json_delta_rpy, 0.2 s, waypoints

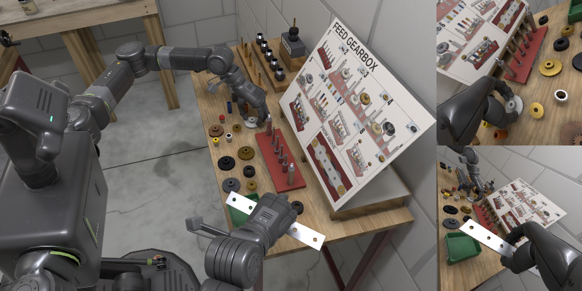R 508 -106 138, 25 28 -93, 62 69 37, 26, tips 15 25 124, 24 66 126, 6 67 125, -10 43 56, -22 42 51. L 552 325 24, 0 0 -100, -82 57 0, 31, tips 15 -24 124, 24 -70 125, 7 -69 125, -10 -40 66, -21 -40 59. Base. Camera 404 -448 782, 2 67 -74, 98 -14 -10

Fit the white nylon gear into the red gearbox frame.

{"right": {"position": {"x": 0.1, "y": 0.0, "z": 0.3}, "rotation": {"roll": 0.1, "pitch": 0.0, "yaw": 0.0}, "grip": 0.12, "thumb": {"thumb_x": 2.2, "thumb_y": 24.9, "thumb_z": -7.9}, "index": {"index_x": -1.4, "index_y": -12.0, "index_z": -3.7}, "middle": {"middle_x": -0.6, "middle_y": -10.3, "middle_z": -3.9}, "ring": {"ring_x": -0.1, "ring_y": 0.3, "ring_z": -0.1}, "little": {"little_x": 0.4, "little_y": 0.0, "little_z": -0.1}}, "left": {"position": {"x": -0.2, "y": 0.1, "z": -0.4}, "rotation": {"roll": 0.0, "pitch": 0.1, "yaw": 0.0}, "grip": 0.23, "thumb": {"thumb_x": 0.0, "thumb_y": -4.0, "thumb_z": 0.0}, "index": {"index_x": 0.0, "index_y": 5.0, "index_z": 0.0}, "middle": {"middle_x": 0.0, "middle_y": 5.0, "middle_z": 0.0}, "ring": {"ring_x": 0.0, "ring_y": 0.0, "ring_z": 0.1}, "little": {"little_x": 0.2, "little_y": 0.1, "little_z": -0.3}}, "base": {"forward": -0.1, "left": 0.0, "turn_left": 0.0}}
